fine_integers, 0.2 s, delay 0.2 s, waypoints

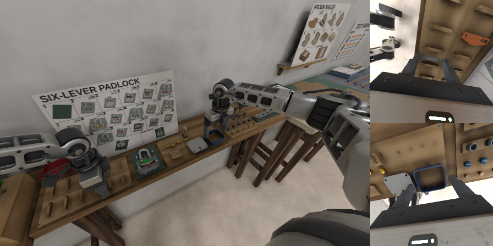R 476 -355 55, 0 0 -100, 6 -100 0, 91. L 442 116 23, 0 0 -100, 100 8 0, 58. Base. Camera 117 -36 488, 70 -32 -64, -42 -91 0
47565,-35542,5467,31377,901,53,9121,44202,11557,2311,21330,23063,-23,5843,0,0,0

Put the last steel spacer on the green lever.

47552,-35502,5549,31429,1038,15,9121,44196,11495,1837,21480,22912,-9,5842,0,-1,7
